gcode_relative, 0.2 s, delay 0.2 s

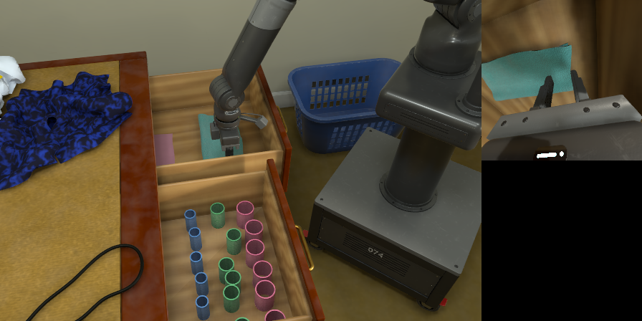R 444 458 64, 4 -3 -100, -70 71 -5, 36. Camera -87 1171 977, 39 -57 -73, -83 -56 0

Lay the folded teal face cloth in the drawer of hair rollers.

G91 G1 X-3.4 Y1.1 Z-14.7 A0.7 B0.5 C-2.6 S35.6
